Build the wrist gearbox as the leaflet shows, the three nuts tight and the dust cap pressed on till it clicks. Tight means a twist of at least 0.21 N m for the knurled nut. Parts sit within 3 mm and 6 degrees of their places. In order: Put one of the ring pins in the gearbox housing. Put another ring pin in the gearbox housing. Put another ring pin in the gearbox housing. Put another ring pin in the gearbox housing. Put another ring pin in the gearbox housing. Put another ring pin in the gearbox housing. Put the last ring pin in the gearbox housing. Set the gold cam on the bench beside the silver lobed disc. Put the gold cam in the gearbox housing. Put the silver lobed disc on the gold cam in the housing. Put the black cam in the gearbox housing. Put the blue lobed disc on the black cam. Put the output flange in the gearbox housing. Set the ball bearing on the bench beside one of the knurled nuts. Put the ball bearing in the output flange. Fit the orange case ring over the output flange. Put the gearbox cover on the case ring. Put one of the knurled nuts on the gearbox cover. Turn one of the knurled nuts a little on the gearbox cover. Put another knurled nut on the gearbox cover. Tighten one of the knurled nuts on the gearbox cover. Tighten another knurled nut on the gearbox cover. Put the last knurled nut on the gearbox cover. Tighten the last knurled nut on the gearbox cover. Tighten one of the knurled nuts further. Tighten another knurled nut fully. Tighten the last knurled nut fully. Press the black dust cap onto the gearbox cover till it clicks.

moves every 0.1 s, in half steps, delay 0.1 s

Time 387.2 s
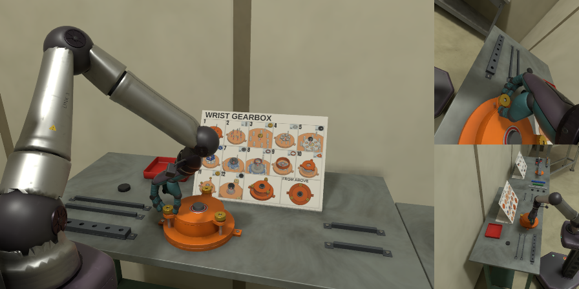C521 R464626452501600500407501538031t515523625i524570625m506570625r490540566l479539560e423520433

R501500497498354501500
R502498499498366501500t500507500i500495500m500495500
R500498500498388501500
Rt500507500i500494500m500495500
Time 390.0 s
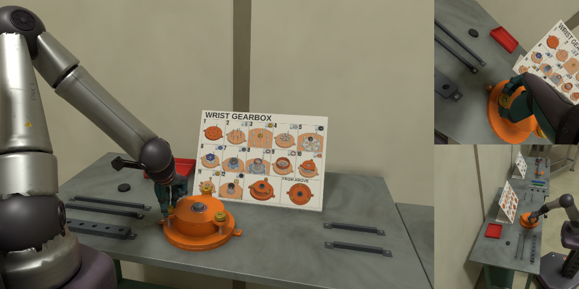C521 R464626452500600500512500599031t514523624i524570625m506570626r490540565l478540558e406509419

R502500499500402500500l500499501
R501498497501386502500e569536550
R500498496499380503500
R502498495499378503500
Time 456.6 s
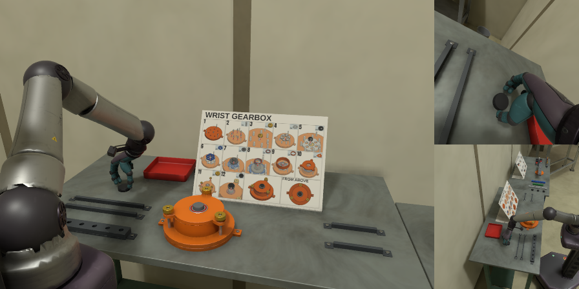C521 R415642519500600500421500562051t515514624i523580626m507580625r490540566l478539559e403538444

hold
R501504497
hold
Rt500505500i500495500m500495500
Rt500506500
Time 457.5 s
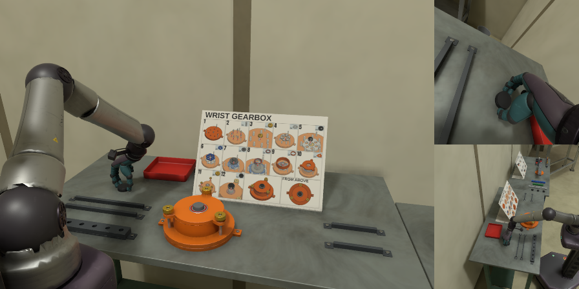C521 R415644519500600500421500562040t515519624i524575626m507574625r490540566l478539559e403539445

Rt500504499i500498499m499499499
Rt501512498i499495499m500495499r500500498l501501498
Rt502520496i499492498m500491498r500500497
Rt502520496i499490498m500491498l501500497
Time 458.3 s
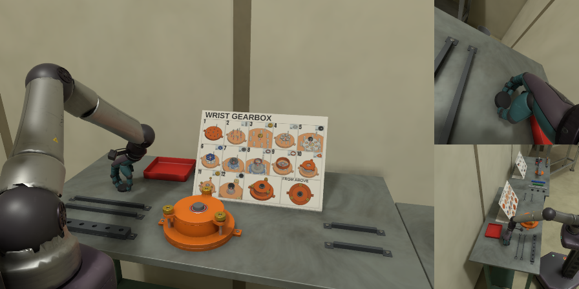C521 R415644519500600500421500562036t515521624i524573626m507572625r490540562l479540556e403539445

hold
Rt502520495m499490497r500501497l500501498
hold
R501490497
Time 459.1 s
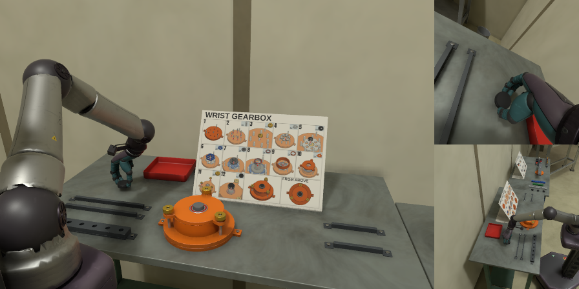C521 R416636518500600500421500562036t515521624i524573626m506572625r490542556l478542551e403534442

R569400440500498500500
R584420424500498500500
R596440412500496500500e531452466
R603458407
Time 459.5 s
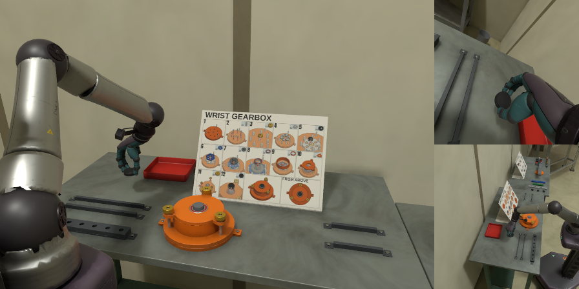C521 R427623509500600501421500561036t515521624i524573626m506572625r490543555l478542551e406525436

R608470405
R607480403498498501500
R609488402498496501500
R609494402
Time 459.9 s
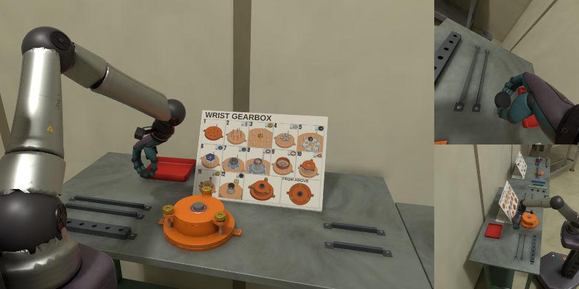C521 R444618493500600501420499560036t515521624i524573626m506572625r490543555l478542551e412519431

R609498402500496500500
R608498400
R608500400
R608500400498498501500
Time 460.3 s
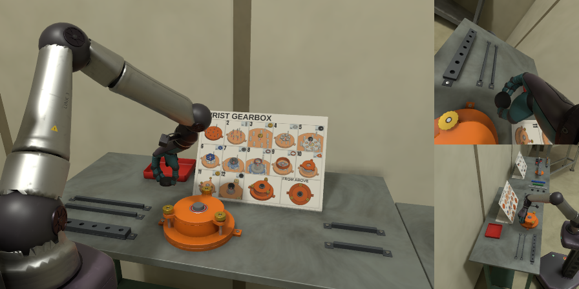C521 R462617477500600501419499558036t515521624i524573626m506572625r490543555l478542551e422517430

R609500402
R598502412
R576506430500498500500
R549510454
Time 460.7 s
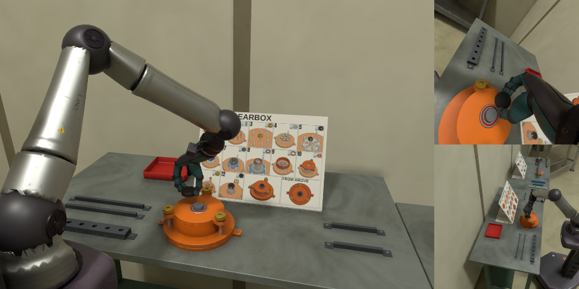C521 R480618462499600500418499558036t515521624i524573626m506572625r490543555l478542551e433518430

R526508475
hold
hold
R499498498499500498500
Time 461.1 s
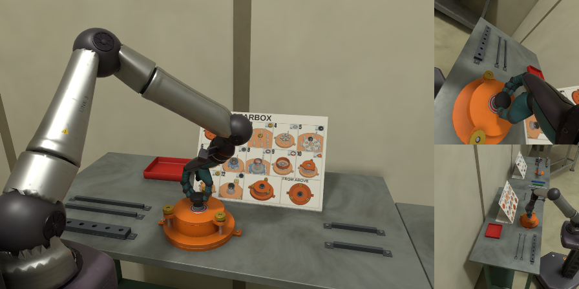C521 R484619458499600500418499557036t515521624i524573626m506572625r490543555l478542551e438520430

hold
R499498498
hold
R502502499
R503506501
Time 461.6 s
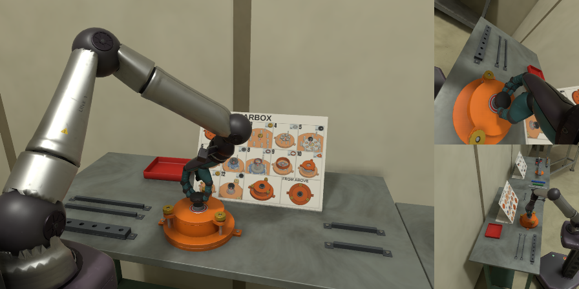C521 R484619458500600500418500557036t515521624i524573626m506572625r490543555l478542551e438520430

R503510501
R500512500
R499514498
R499514498
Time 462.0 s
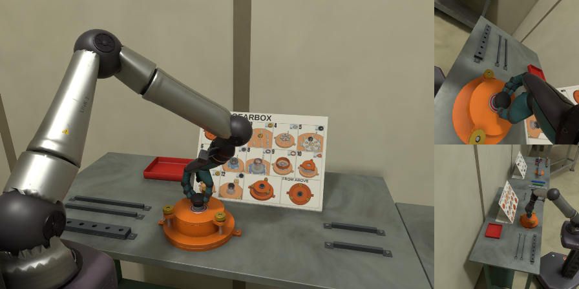C521 R485620458500600500418500557036t515521624i524573626m506572625r490543555l478542551e438520431

R499514498
R499512498
R499512498
R501512497
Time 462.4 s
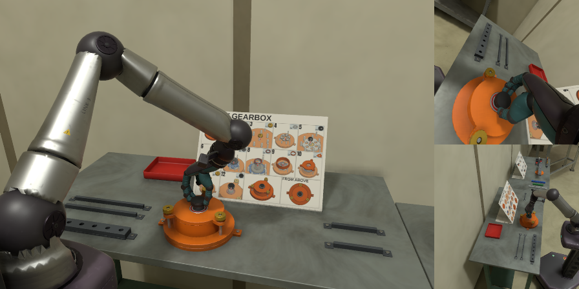C521 R485623458500600500418500557036t515521624i524573626m506572625r490543555l478542551e439522432

R501514497
R501512497
R499510498
hold
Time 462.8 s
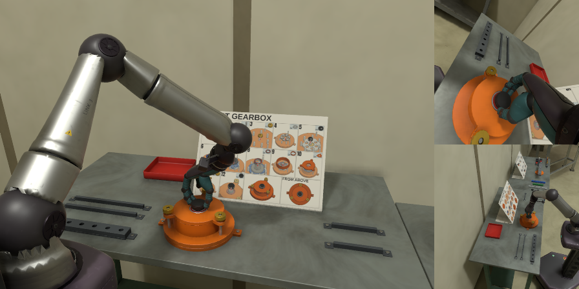C521 R485625458500600500418500557036t515521624i524573626m506572625r490543555l478542551e440523433

R499502498
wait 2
Rt502524494i498487497m500489496
Rt503534489i497481495m500484494r500500501
R499504498t503536487m500483493
R499506498t503537487i498479495m500482494
R499508498
R499510498
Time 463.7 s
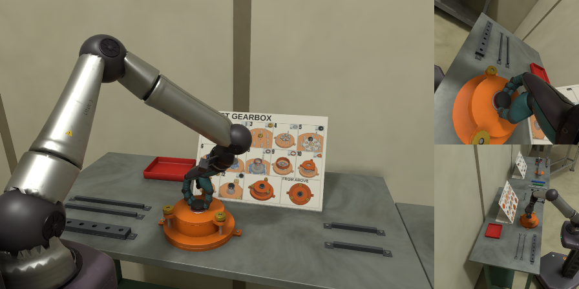C521 R485626458500600500418500557035t515521624i524572626m506571625r490543556l478542551e440523433

hold
R501512497
R501512497
hold
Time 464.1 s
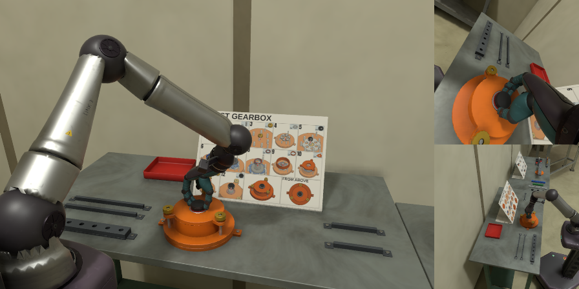C521 R485626458500600500418500557035t515521624i524572626m507571625r490543556l478542551e440523433

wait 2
R500510496
R500506496
R500502496
R499498498
R499496498
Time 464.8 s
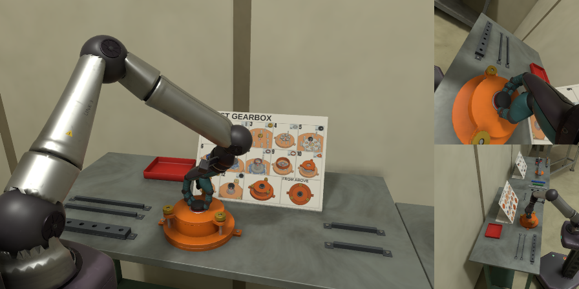C521 R485626458500600500418499557035t515521624i524572626m507571625r490543556l478542551e440523433

R499496498
hold
hold
R500496496t505537486i497480494m499483493r500500499
hold
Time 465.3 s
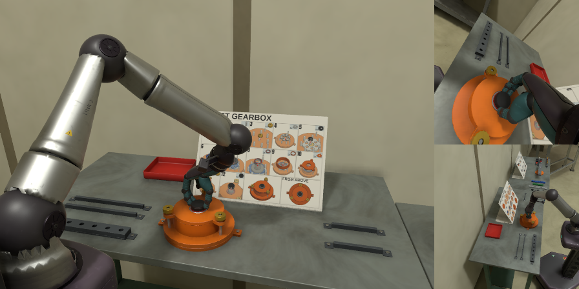C521 R485626458500600500418500557035t515521624i524572626m507571625r490543556l478542551e440523433

hold
Rt502520495i499489497m500491497
R499496498t499500500i501500500m501500500r500500501
Rt499498500i501502500m500502500
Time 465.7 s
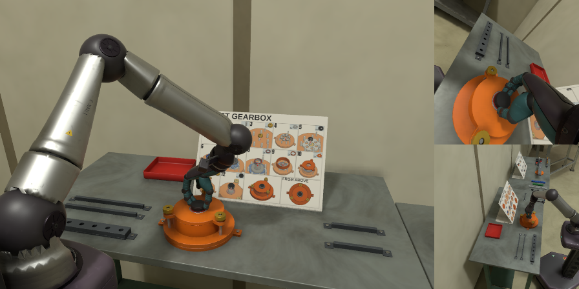C521 R485625458500600500418500557037t516520624i524573626m507571625r490543556l478542551e440523433

Rt499496500i500504500m500504500
Rt500493500i500507500m500508500r500499502l500499501
Rt500494500i500505500m500507500r500498503l500498505
Rt500497500m500503500r500499503l500499504
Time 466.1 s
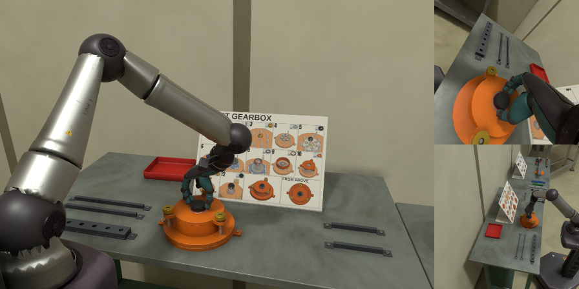C521 R485625458500600500418500557048t515515625i524579626m507577625r490542558l478541551e440523432

Rt500501500r500497504l501498504
R501484497i500499500r500497504l501499504
R501456497i500499499l501499504
R505420496r500500502
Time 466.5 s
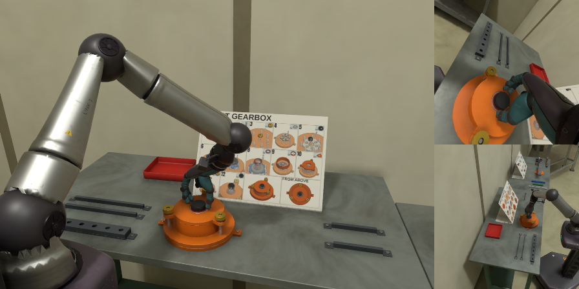C521 R485623458500600500418500557049t515514625i524579626m507579625r490539563l479539558e439522432

R510388493
R525374487r500501501l500500501
R545372478r500501501
R570390466r500501501
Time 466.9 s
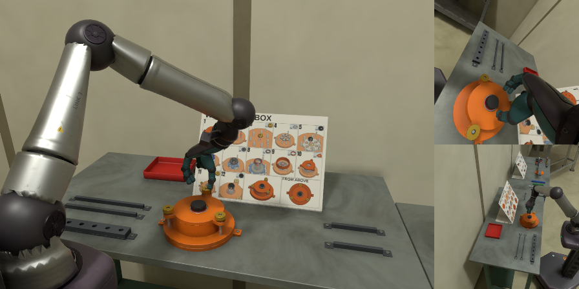C521 R488604457500600500418500557049t515514625i524579625m507579625r490540565l479539559e437514425

R595418453r500501501
R602448449
R593476453
R566490466
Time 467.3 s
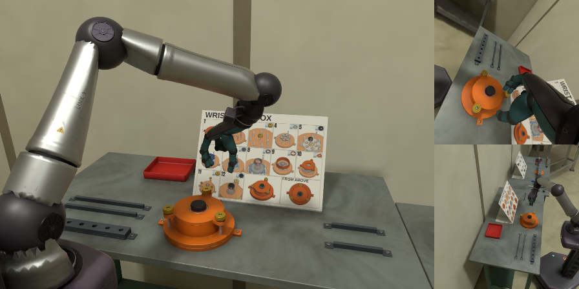C521 R502593450500600500418500557049t515514625i524579625m507579625r491540565l479539560e443515423

R537498479
hold
hold
hold
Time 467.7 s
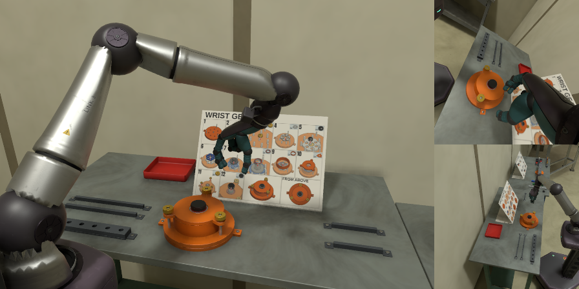C521 R508593447500600500418500557049t515514625i524579625m507579625r491540566l479539560e450517422

hold
hold
hold
hold
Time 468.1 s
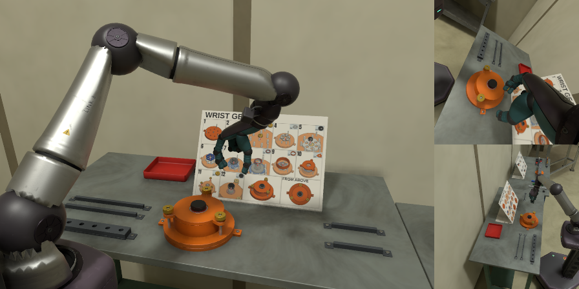C521 R508593447500600500418500557049t515514625i524579625m507579625r491540566l479539560e450517422

hold
hold
hold
hold
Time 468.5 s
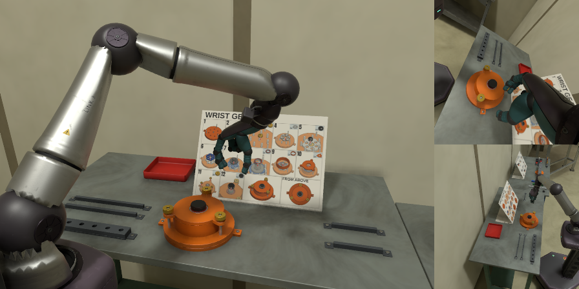C521 R508593447500600500418500557049t515514625i524579625m507579625r491540566l479539560e450517422

done
